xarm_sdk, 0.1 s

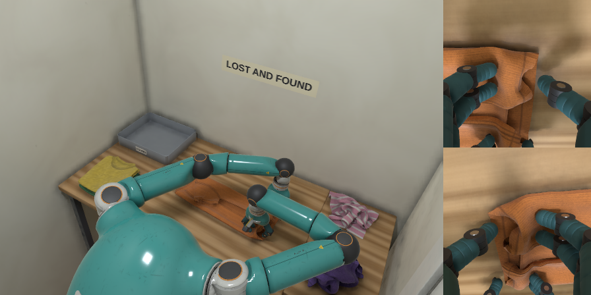R 435 -134 831, 19 0 -98, 0 100 0, 38, tips 0 -29 146, 12 27 147, -12 27 147. L 549 -141 831, -5 0 -100, 0 -100 0, 41, tips 0 30 146, 12 -28 147, -12 -28 147. Base. Camera -328 -466 1885, 65 44 -63, 58 -81 4
right.set_servo_cartesian([434.9, -133.6, 831.0, -179.8, 11.0, -179.7])
right.set_gripper_position(259)
right.move_thumb(0.0, -28.7, 145.8)
right.move_index(11.5, 26.8, 146.7)
right.move_middle(-11.5, 26.8, 146.9)
left.set_servo_cartesian([548.6, -140.8, 831.4, -179.9, 2.9, 0.1])
left.set_gripper_position(279)
left.move_thumb(0.0, 30.0, 145.7)
left.move_index(11.5, -28.5, 146.6)
left.move_middle(-11.5, -28.5, 146.8)
base.move(0.0, 0.0, 0.0)

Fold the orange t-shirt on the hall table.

right.set_servo_cartesian([435.2, -136.5, 834.0, -179.7, 11.0, -179.7])
right.set_gripper_position(355)
right.move_thumb(0.0, -37.7, 145.8)
right.move_index(11.5, 36.8, 146.7)
right.move_middle(-11.5, 36.8, 146.9)
left.set_servo_cartesian([548.7, -142.2, 834.4, -179.9, 2.9, 0.1])
left.set_gripper_position(367)
left.move_thumb(0.0, 38.0, 145.7)
left.move_index(11.5, -37.5, 146.6)
left.move_middle(-11.5, -37.5, 146.8)
